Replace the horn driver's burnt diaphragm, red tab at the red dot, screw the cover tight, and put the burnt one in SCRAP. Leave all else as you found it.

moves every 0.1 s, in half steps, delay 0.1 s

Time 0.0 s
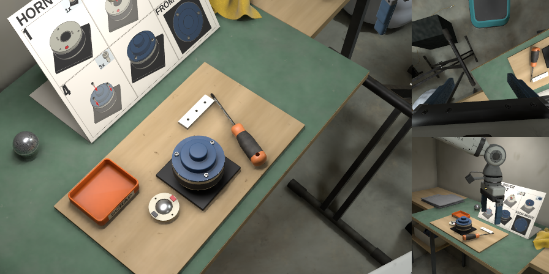C557 R590682427501600500411501455110e603597339

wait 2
Re501494503
R500502500e500486504
Re500478507
Re499474509
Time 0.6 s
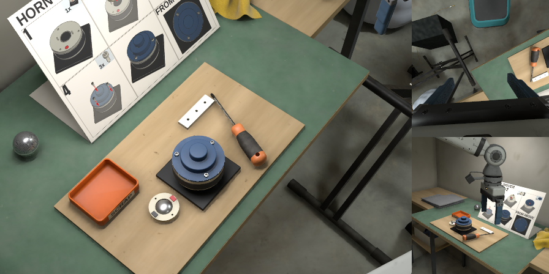C557 R590682427501600500411501455110e603596340

Re498470511
Re499466513
Re497462515
Re498460518
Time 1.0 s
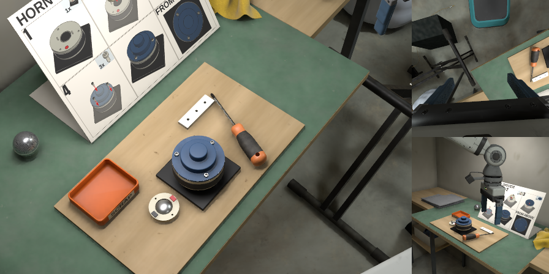C557 R590682427501600500411501455110e603590342

Re498460518
Re498460518
Re497460519
Re497462519
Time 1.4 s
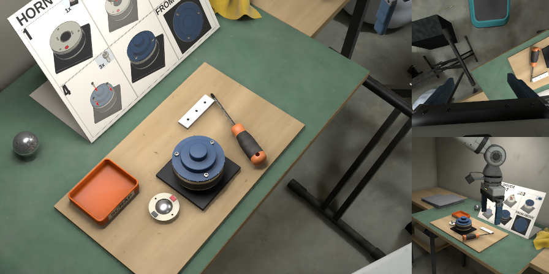C557 R590682427501600500411501455110e602582345

Re498466518
Re497472515
R500498500e499476513
Re499482509
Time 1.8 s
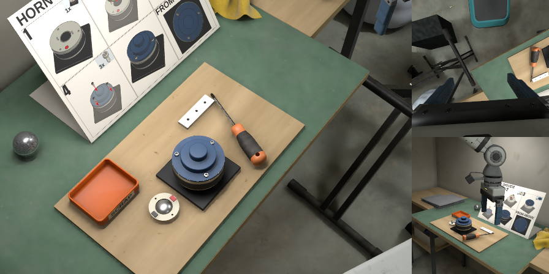C557 R590682427501600500411501455110e602575349

hold
hold
R500498500
hold
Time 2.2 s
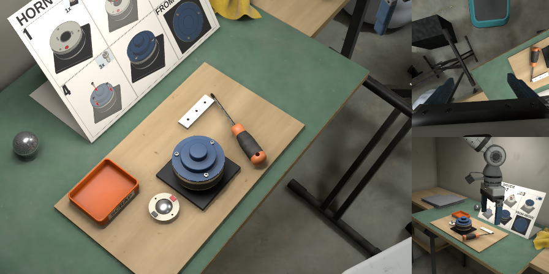C557 R590682427501600500411501455110e601573351

hold
hold
R484506492507484490494
R467514481514466478482
R449524469519444467500
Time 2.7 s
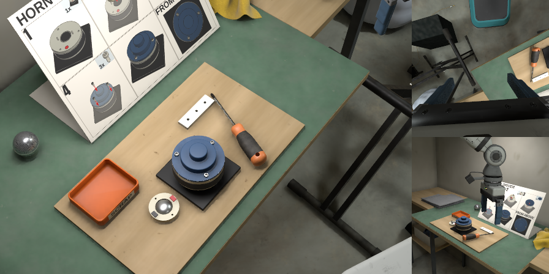C557 R589682426502600502412503452109e601573350

R438532463521430464480
R428542461519416463500
R422548459516410468484
R419552460508404469500
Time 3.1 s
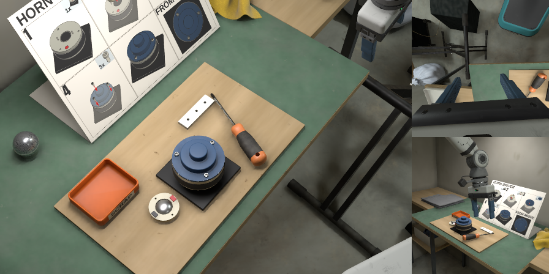C557 R578689419521595521446529421080e594572345

R421556461501400469485
R421560461495398468500
R421564461493398467496
R425566461492400461500
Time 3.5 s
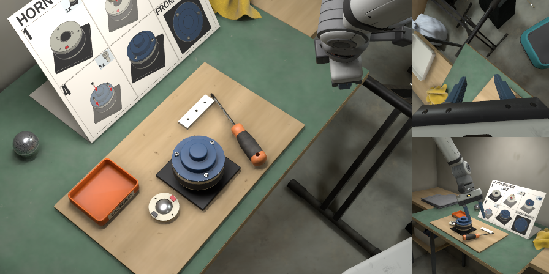C557 R562700411521590538515536408057e584574346

R428566463497402457500
R434564467501406458500
R437562469506408461500
R443560475513410465500
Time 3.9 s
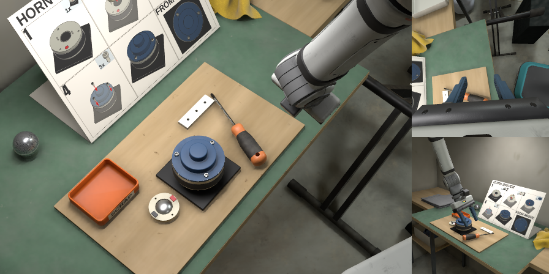C557 R548713404517586549578519440055e569580350

R446560477517414473500
R451558480519418481500
R454552482518422490500
R460548488517428499500
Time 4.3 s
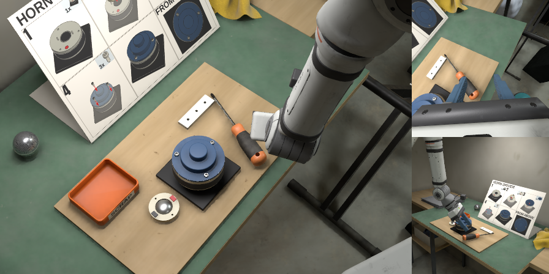C557 R537725400500578563600503496055e553590352

R466542490515434503500
R474534493513446506500
R482522495510460507500
R492512497507480504500
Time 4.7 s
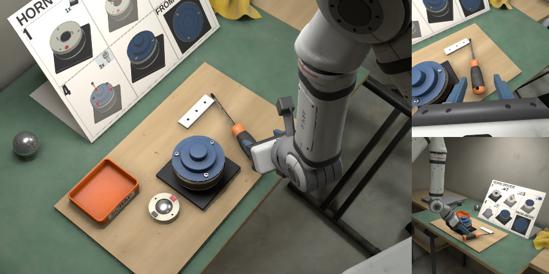C557 R530734397471571564591500541055e544601360

R497504501503492502500
hold
hold
hold
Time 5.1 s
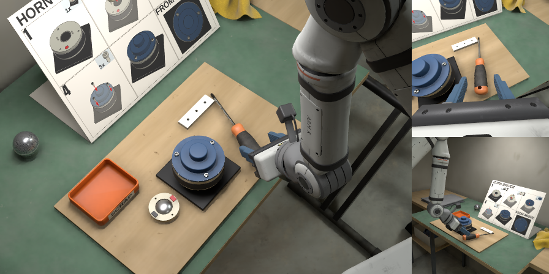C557 R529736397463568563587500550055e543604364

R500498500
hold
R500496500
R500498500
hold
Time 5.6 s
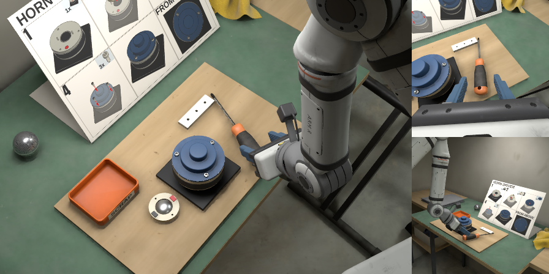C557 R529736397463568563587501550055e544604364

hold
hold
R496520507500502500494
R490538512500502500490
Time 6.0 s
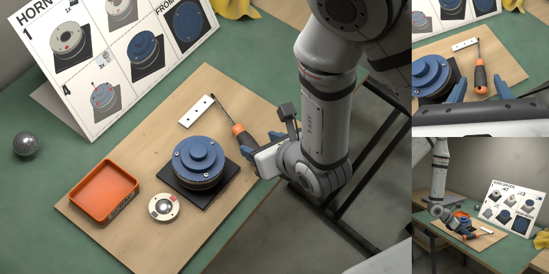C557 R529736397463568563587501550055e544604364

R489546514
R491538513
R498530506
R499524502
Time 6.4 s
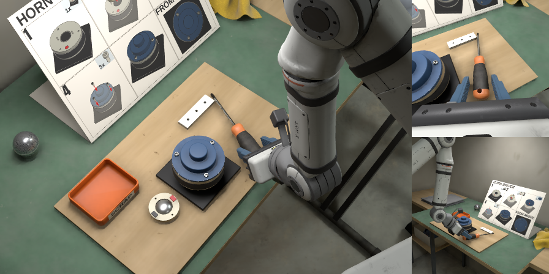C557 R527744400464568563587501549045e539612368

hold
R500504500
hold
R500500500500502500460
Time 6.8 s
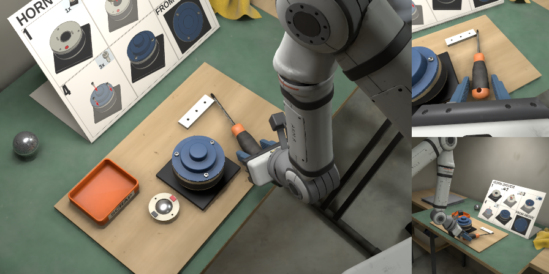C557 R527747400464568563587501549045e537615369

R500500500500502500460
R501500498500500500460
R501500498500500500467
hold
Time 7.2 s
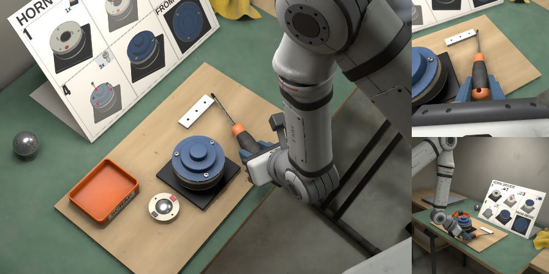C557 R527747400464568564587501549033e537615369

R500500500500500500500
hold
hold
hold
hold
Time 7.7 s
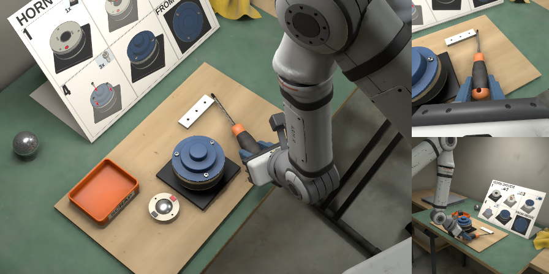C557 R527747400464568564587501549033e537615369

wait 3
R500472500499504497500
R500444500499510494500
R500424500500520488500
R502424501499530483500
